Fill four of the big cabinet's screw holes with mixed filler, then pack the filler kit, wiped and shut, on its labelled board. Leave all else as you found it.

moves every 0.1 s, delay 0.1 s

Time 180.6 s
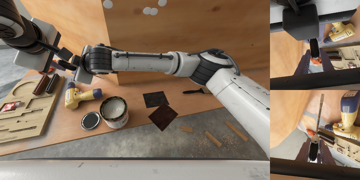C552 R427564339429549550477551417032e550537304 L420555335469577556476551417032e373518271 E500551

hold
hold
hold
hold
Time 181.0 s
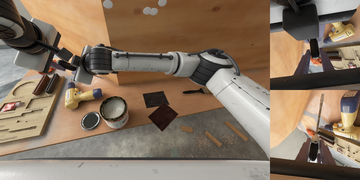C552 R427564339429549550477551417032e550537304 L420555335469577556477551417032e373518270 E500551

R500500501500501500520 L500500500
hold
R500500500 L500500499500499500500
hold
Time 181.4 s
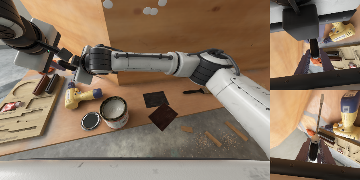C552 R427564339429549550477551417032e550537304 L420555335469577556476551417032e373518270 E500551

hold
R500500500500500500500
hold
hold
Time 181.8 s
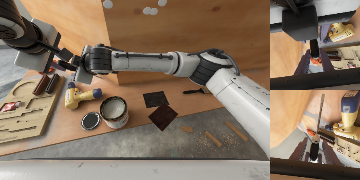C552 R427564339429549550477551417052e550537304 L420556335468577556477551417032e373518271 E500551

hold
hold
R501499498
R506496496
